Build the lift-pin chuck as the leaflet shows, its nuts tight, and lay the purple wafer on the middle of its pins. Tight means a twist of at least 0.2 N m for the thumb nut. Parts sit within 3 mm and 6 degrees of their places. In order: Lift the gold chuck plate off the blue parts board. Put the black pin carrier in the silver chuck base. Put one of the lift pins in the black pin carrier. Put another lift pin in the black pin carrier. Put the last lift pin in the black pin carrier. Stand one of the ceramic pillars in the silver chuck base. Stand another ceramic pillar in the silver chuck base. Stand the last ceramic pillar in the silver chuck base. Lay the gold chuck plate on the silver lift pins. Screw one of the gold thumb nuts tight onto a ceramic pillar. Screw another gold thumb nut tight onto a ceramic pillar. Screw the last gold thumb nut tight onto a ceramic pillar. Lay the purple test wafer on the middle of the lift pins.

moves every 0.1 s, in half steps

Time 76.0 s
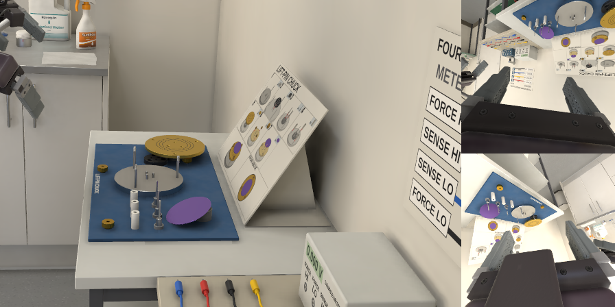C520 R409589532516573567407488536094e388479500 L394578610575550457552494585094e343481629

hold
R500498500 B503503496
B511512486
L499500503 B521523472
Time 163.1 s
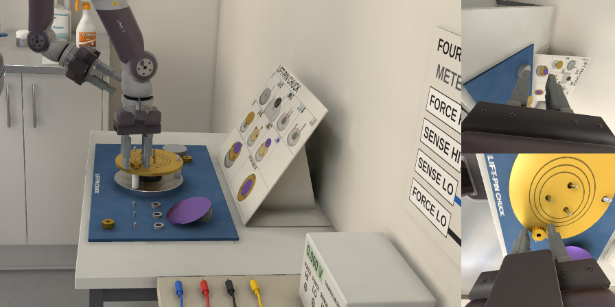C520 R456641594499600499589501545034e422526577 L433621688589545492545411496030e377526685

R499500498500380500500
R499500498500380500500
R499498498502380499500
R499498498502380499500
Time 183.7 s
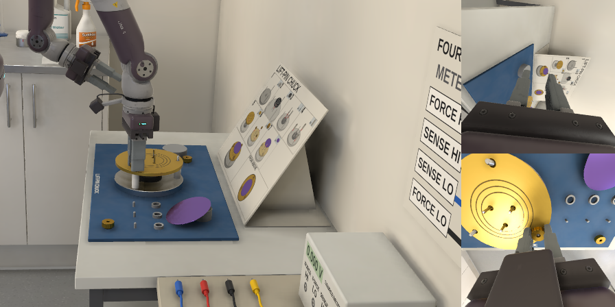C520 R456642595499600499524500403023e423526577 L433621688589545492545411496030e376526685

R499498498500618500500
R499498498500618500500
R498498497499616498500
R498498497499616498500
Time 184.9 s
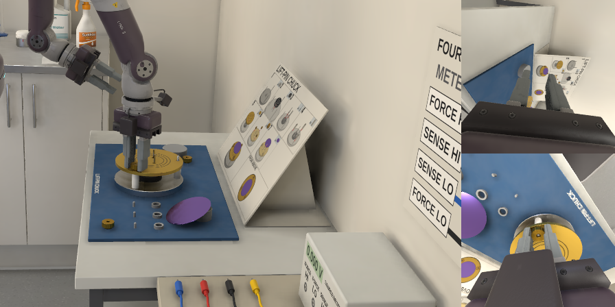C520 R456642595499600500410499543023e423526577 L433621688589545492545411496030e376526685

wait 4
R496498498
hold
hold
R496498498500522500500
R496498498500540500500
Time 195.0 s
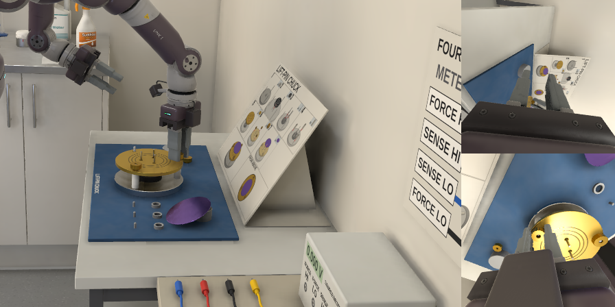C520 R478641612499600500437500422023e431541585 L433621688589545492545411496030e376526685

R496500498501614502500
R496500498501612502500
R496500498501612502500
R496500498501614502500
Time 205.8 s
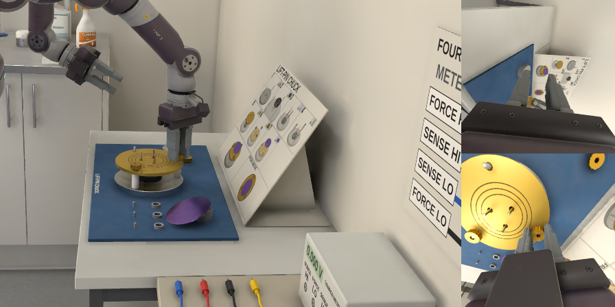C520 R478641612499600500569500573023e431541585 L433621688589545492545411496030e376526685

R498498497501622502500
R499498498500620500500
R499498498500620500500
R499498498501622502500
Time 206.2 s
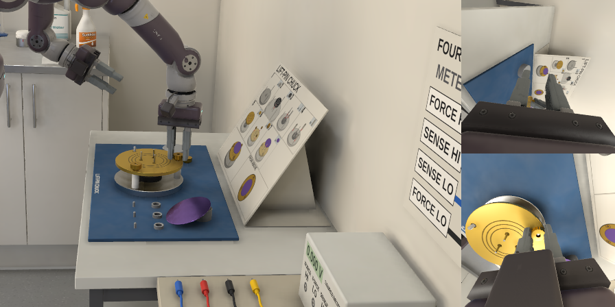C520 R478641612500600500600500492023e431541585 L433621688589545492545411496030e376526685

R499498498501622502500
R499498498501620502500
R499498498501620502500
R499498498503622501500
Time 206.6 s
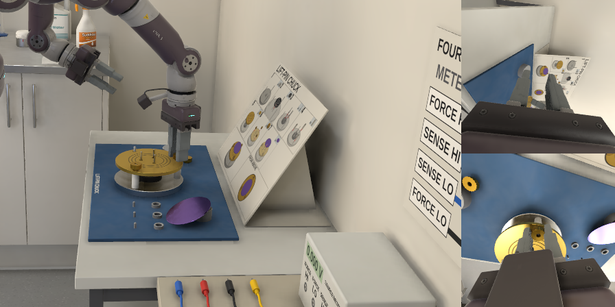C520 R478641613499600500556500417023e431542585 L433621688589545492545411496030e376526685

R499498498502622499500
R499498498500622500500
R499498498501620502500
R498498497503620501500
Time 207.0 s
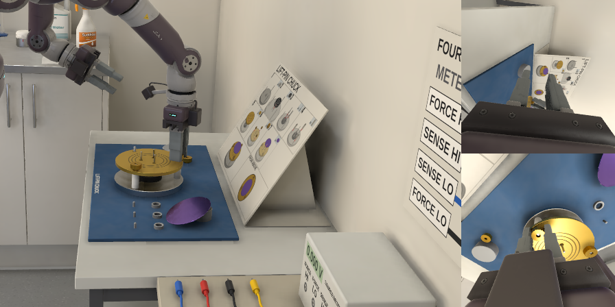C520 R478641613499600500471500404023e431542585 L433621688589545492545411496030e376526685

R498498497502622499500
R498498497500622500500
R498498497500620500500
R498498497500620500500
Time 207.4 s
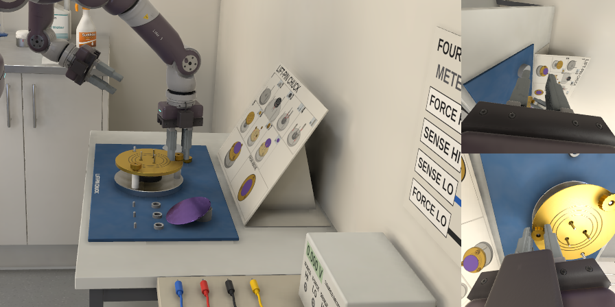C520 R478641613499600500404500474023e431541585 L433621688589545492545411496030e376526685

R498498497501622502500
R498498497501622502500
R498498497500620500500
R498498497500612500500
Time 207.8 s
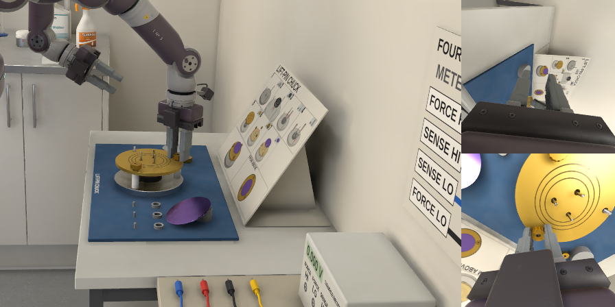C520 R478641613499600500413499549023e431541585 L433621688589545492545411496030e376526685

R498498497500572500500
R498498497500528500500
hold
hold
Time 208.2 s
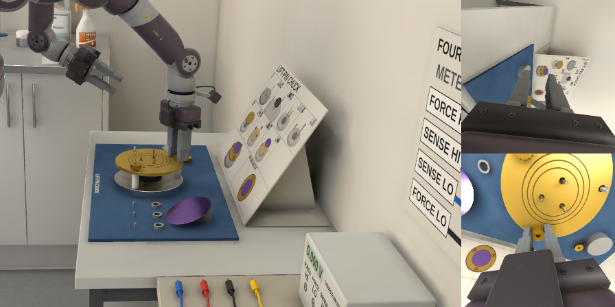C520 R478641613500600500433500575023e431541585 L433621688589545492545411496030e376526685

R498498497500450500511
R498498497500400500500
R498498497500380500500
R499498498500380500500
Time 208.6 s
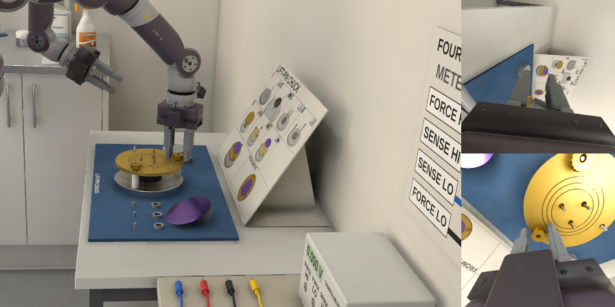C520 R478641612499600500401499515034e431542585 L433621688589545492545411496030e376526685

R499498498500378500500
R499498498502378499500
R499498498502378499500
R499498498499380498500
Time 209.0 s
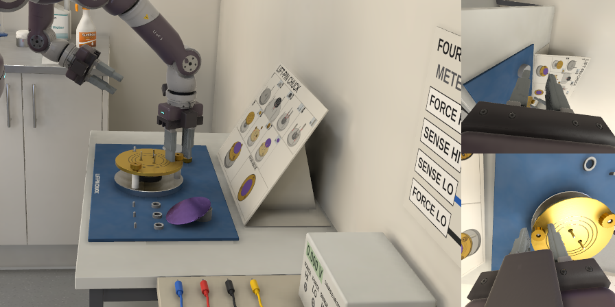C520 R478641612499600501427500432034e431542585 L433621688589545492545411496030e376526685

R498498497499380498500
R498498497500380500500
R499498498500378500500
R499498498500378500500
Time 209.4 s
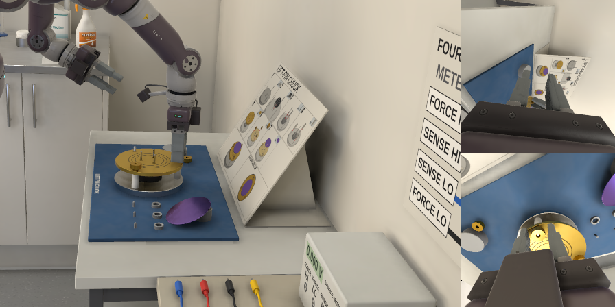C520 R478641613499600500507500400034e431542585 L433621688589545492545411496030e376526685

R497498499500380500500
R498498497499380498500
R498498497501378497500
R498498497500378500500
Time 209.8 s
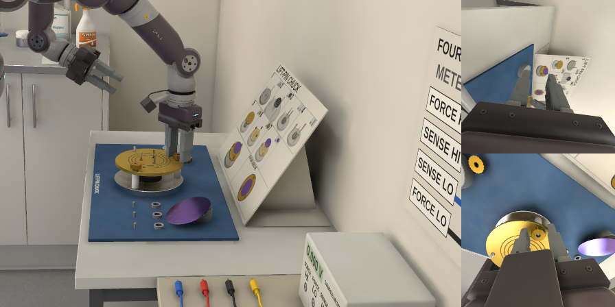C520 R478641613500600501582501443034e431541585 L433621688589545492545411496030e376526685

R498498497500380500500
R499498498499380498500
R499498498499378498500
R499498498500378500500
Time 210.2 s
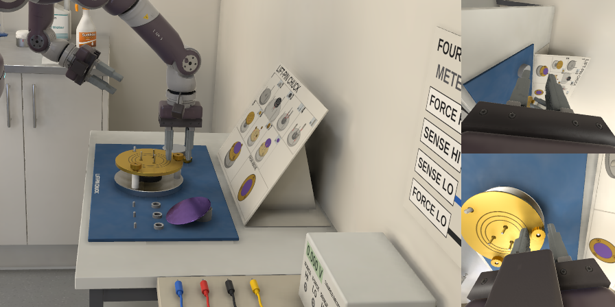C520 R478641612499600500598501518034e431542585 L433621688589545492545411496030e376526685

R499498498500380500500
R498498497502380499500
R498498497501378497500
R498498497501378497500
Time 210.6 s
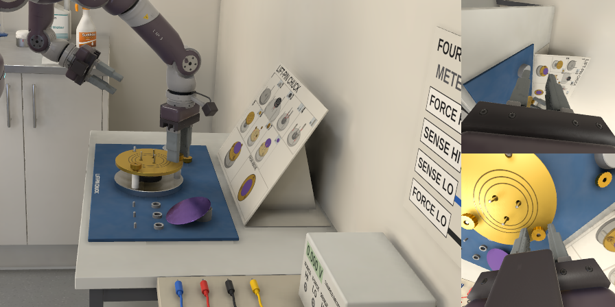C520 R478641612500600500537500593034e431541585 L433621688589545492545411496030e376526685

R497498499499380498500
R499498498500388500500
R499498498500428500500
hold
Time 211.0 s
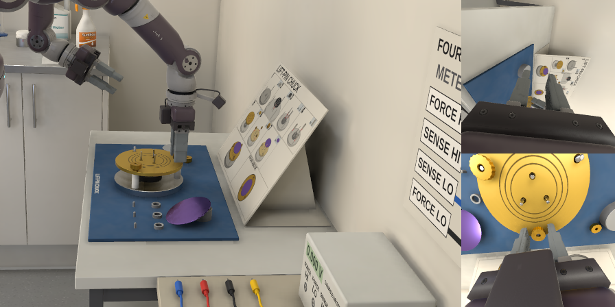C520 R478641613499600500474500596034e431542585 L433621688589545492545411496030e376526685

hold
hold
R498498497500550500466
R498498497500598500500
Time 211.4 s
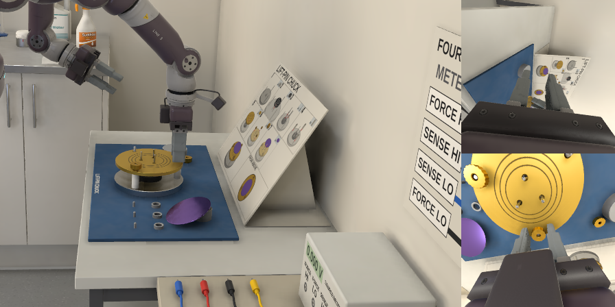C520 R478641613499600500497500600024e431542585 L433621688589545492545411496030e376526685

R499500498501620502500
R498500497501622502500
R498500497500622500500
R498500497500620500500
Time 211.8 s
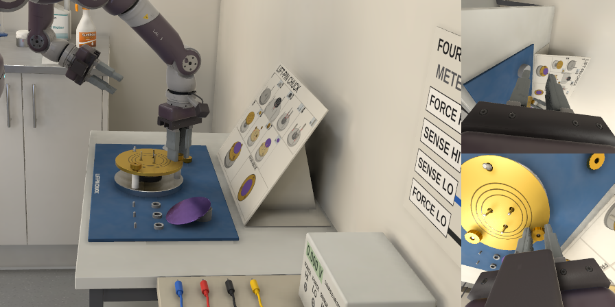C520 R478641613499600500576500565024e431542585 L433621688589545492545411496030e376526685

R498500497500620500500
R498500497500622500500
R498500497501622502500
R498500497501620502500
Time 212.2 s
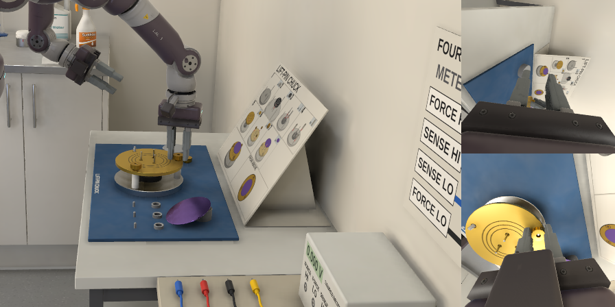C520 R478641613499600500598501481024e431542585 L433621688589545492545411496030e376526685

R498500497501620502500
R498500497501622502500
R498500497501622502500
R498500497501620502500
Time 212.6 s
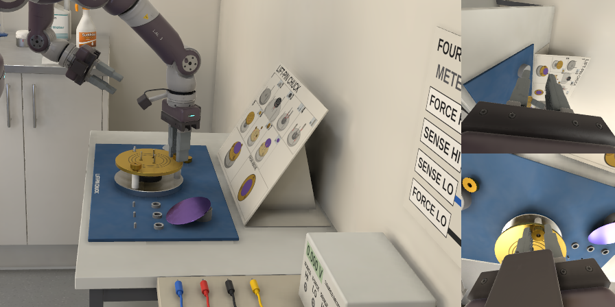C520 R478641613500600500547500412024e431542585 L433621688589545492545411496030e376526685

R498500497501620502500
R498500497501622502500
R498500497503622501500
R496500498503620501500
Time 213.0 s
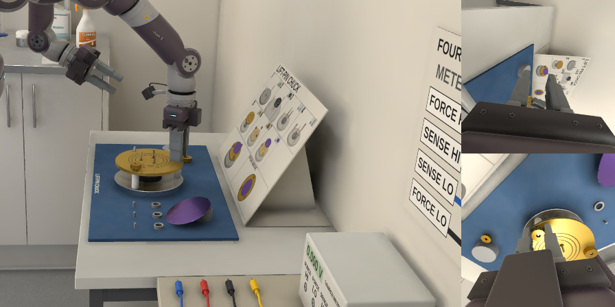C520 R478641612500600500460500408024e431542585 L433621688589545492545411496030e376526685

R496500498501620502500
R496500498501622502500
R498498497500622500500
R498498497500622500500
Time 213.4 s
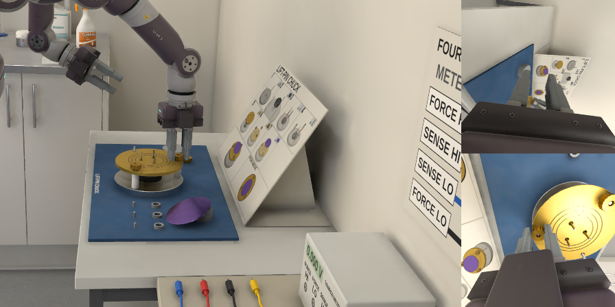C520 R478641612499600500407499463024e431542585 L433621688589545492545411496030e376526685

R498498497500620500500
R499498498501620502500
R499498498501622502500
R499498498500612500500
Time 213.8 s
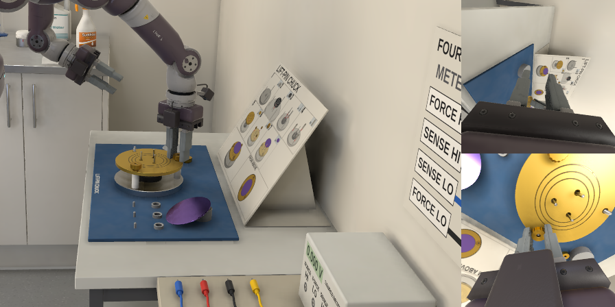C520 R478641612499600500419499558024e431542585 L433621688589545492545411496030e376526685

R499498498500570500500
R499498498500528500500
hold
hold
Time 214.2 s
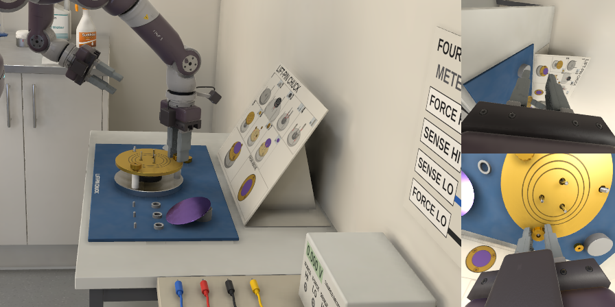C520 R478641612499600500433499575024e431542585 L433621688589545492545411496030e376526685

R499498498502450499510
R499498498502402499500
R498500497500384500500
R498500497499384498500
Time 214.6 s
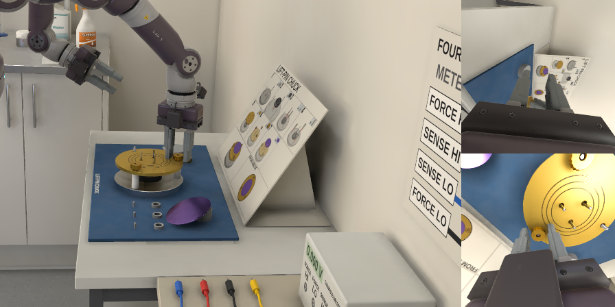C520 R478641612499600500404499527034e431542585 L433621688589545492545411496030e376526685

R498498497499382498500
R498498497500382500500
R498498497500382500500
R499498498500382500500
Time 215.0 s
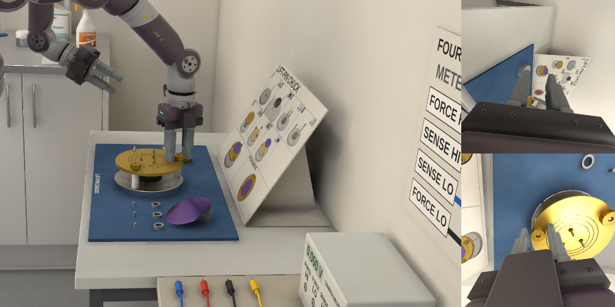C520 R478641612500600500417500444034e431542585 L433621688589545492545411496030e376526685

R499498498500382500500
R497498499500384500500
R498498497499384498500
R498498497499382498500
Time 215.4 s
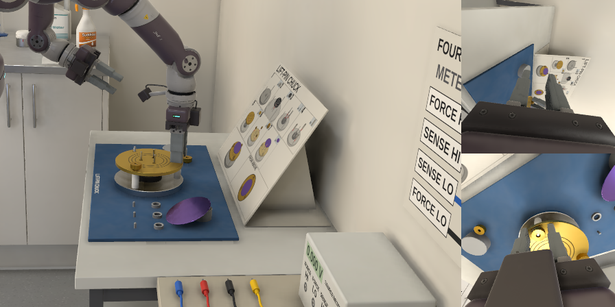C520 R478641612500600500489500401034e431542585 L433621688589545492545411496030e376526685

R499498498500382500500
R499498498500384500500
R498498497500384500500
R498498497500382500500
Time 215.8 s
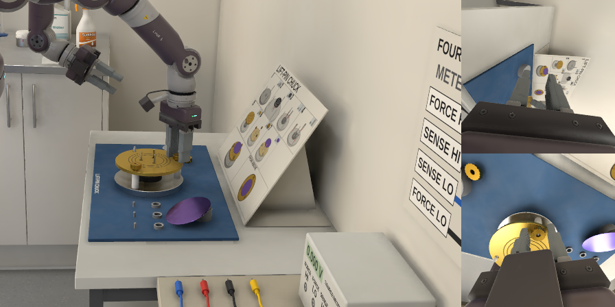C520 R478641612499600500576501435034e431542585 L433621688589545492545411496030e376526685

R499498498499382498500
R499498498501382497500
R498498497500384500500
R498498497500384500500
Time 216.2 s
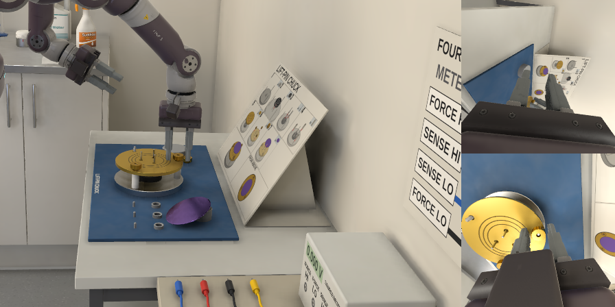C520 R478641612499600500599501516034e431542585 L433621688589545492545411496030e376526685

R499498498499382498500
R499498498501382497500
R499498498500382500500
R498498497500384500500
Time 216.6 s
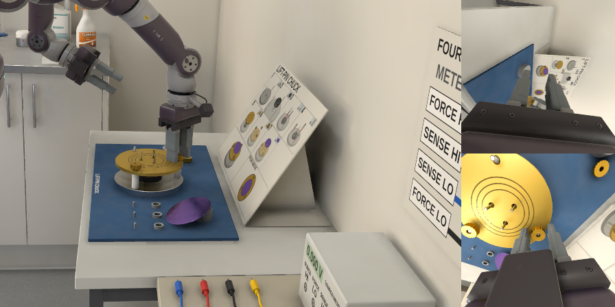C520 R478641612499600500551500586034e431542585 L433621688589545492545411496030e376526685

R498498497499384498500
R498498497501390497500
R497498499502430499500
hold
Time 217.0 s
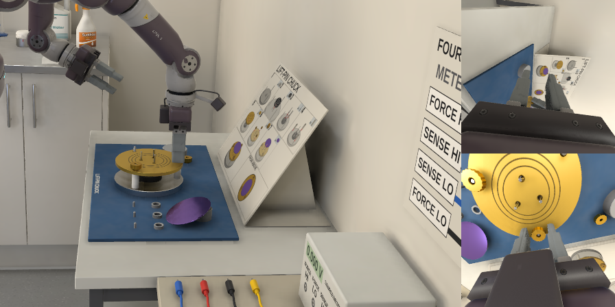C520 R478641612500600500492500600034e431541585 L433621688589545492545411496030e376526685

R499500498500496500500
hold
hold
R498496497500550500466
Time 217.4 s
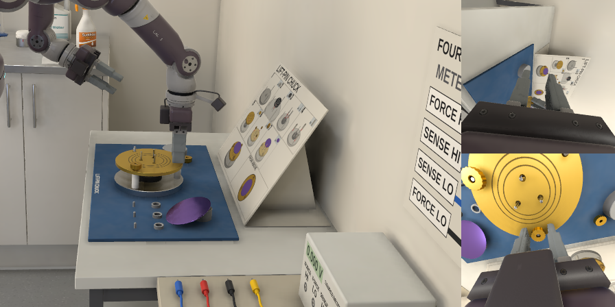C520 R478642613499600500490500599034e431542585 L433621688589545492545411496030e376526685

R498498497500598500500
R498498497501616502500
R498498497501616502500
R498498497500618500500
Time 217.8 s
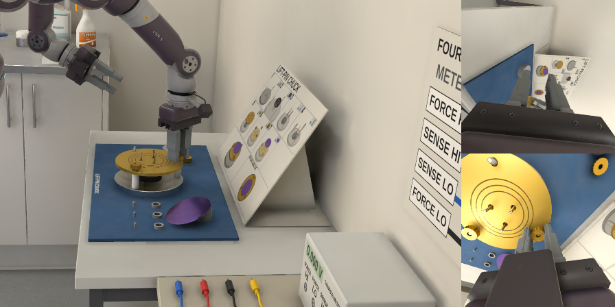C520 R478642613499600500571500571024e431542585 L433621688589545492545411496030e376526685

R498498497500618500500
R498498497500616500500
R498498497501616502500
R498498497501618502500
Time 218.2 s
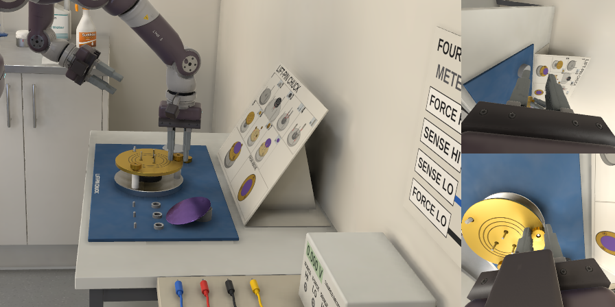C520 R478642613500600500600500503024e431542585 L433621688589545492545411496030e376526685

R498498497501618502500
R498498497501616502500
R498498497501616502500
R498498497501618502500
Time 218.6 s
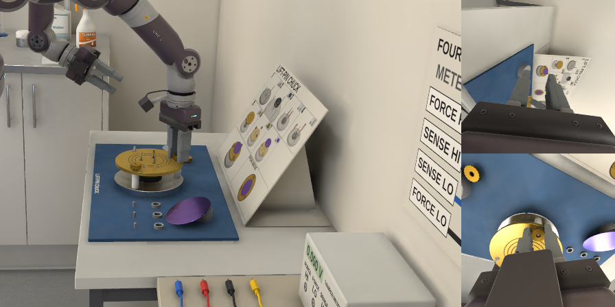C520 R478642613500600500559500419024e431542585 L433621688589545492545411496030e376526685

R498498497501618502500
R498498497501616502500
R498498497501616502500
R498498497503618501500
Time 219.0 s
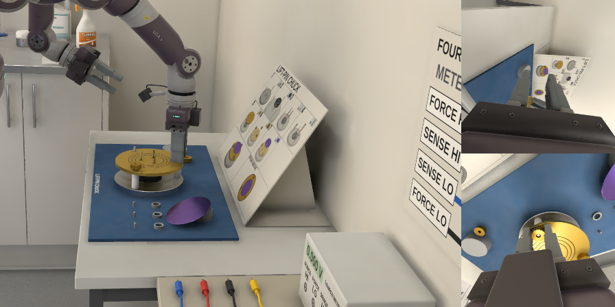C520 R478642612499600500476500403024e431542585 L433621688589545492545411496030e376526685

R498498497503618501500
R498498497503616501500
R498498497500618500500
R498498497500618500500
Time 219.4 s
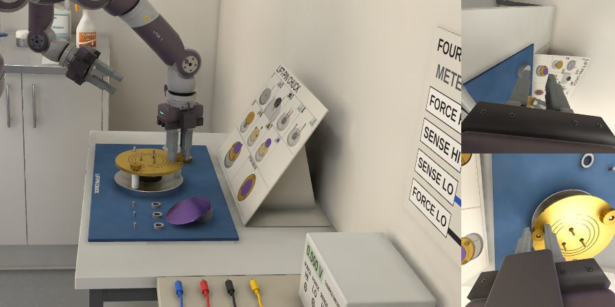C520 R478642612499600500411499455023e431542585 L433621688589545492545411496030e376526685

R496498498500618500500
R497498499500618500500
R499498498500612500500
R498498497502572499500
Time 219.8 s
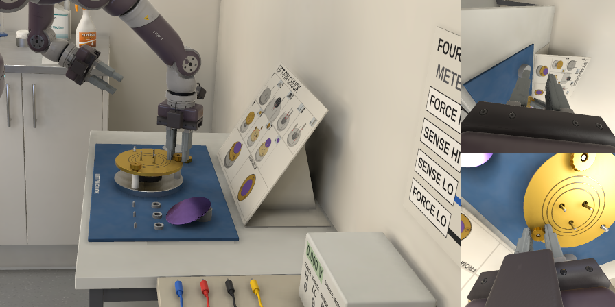C520 R478642612499600500403499526025e431542585 L433621688589545492545411496030e376526685

R498498497502528499500
hold
hold
R499498498500520500500
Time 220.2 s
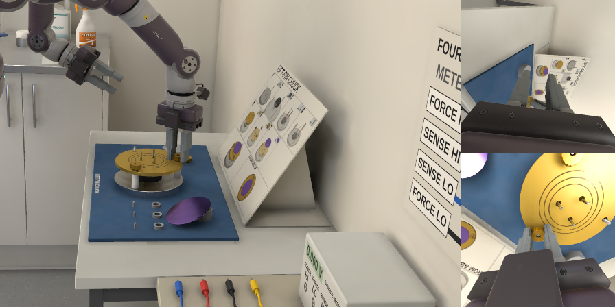C520 R478642612500600500408500539023e431542585 L433621688589545492545411496030e376526685

R499498498500538500500
R499498498500530500500
R499498498500514500500
hold
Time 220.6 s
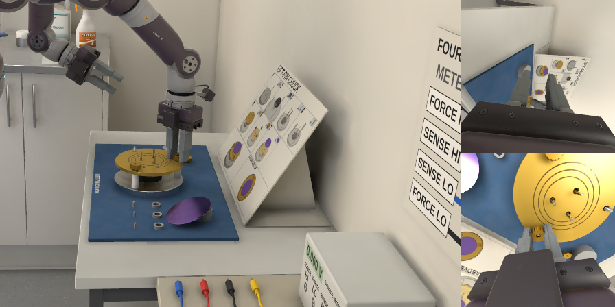C520 R478642612499600500416500553023e431542585 L433621688589545492545411496030e376526685

hold
hold
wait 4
R501496497500502500513
hold
